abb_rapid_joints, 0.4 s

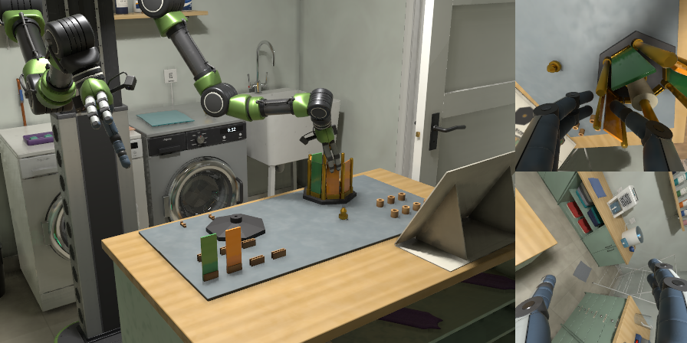R joints 2 51 74 15 -107 23, 845 -224 1294, 80 -4 -59, 53 -41 74, 126, tips 0 -75 146, 12 74 147, -12 74 147. L joints 36 25 72 -37 -101 -63, 503 613 991, 20 18 -96, -89 45 -10, 22, tips 0 20 145, 12 -19 147, -12 -19 146. Torso joints 787. Base. Camera 1840 -537 1573, -80 51 -32, 54 84 -2
T_ROB_R: MoveAbsJ [2.3,50.6,73.5,15.1,-107.3,23.0], vmax, fine, tool0;
T_ROB_R: g_MoveTo 126.1;
T_ROB_R: Set_thumb [0.0,-74.9,145.6];
T_ROB_R: Set_index [11.5,73.7,146.7];
T_ROB_R: Set_middle [-11.5,73.7,146.7];
T_ROB_L: MoveAbsJ [36.1,25.4,72.3,-37.1,-100.6,-63.2], vmax, fine, tool0;
T_ROB_L: g_MoveTo 22.4;
T_ROB_L: Set_thumb [0.0,20.5,145.1];
T_ROB_L: Set_index [11.5,-19.2,146.7];
T_ROB_L: Set_middle [-11.5,-18.9,146.1];
Set_torso [787.0];
Set_base [0.0,0.0,0.0];

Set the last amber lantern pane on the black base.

T_ROB_R: MoveAbsJ [2.3,50.6,73.4,15.0,-107.3,23.0], vmax, fine, tool0;
T_ROB_R: Set_index [11.5,73.6,146.8];
T_ROB_R: Set_middle [-11.5,73.6,146.8];
T_ROB_L: MoveAbsJ [32.7,23.3,82.0,-37.1,-101.8,-79.4], vmax, fine, tool0;
T_ROB_L: g_MoveTo 22.3;
T_ROB_L: Set_thumb [0.0,20.6,145.1];
T_ROB_L: Set_index [11.5,-18.8,146.8];
T_ROB_L: Set_middle [-11.5,-18.5,146.2];
Set_base [0.0,-0.1,0.0];
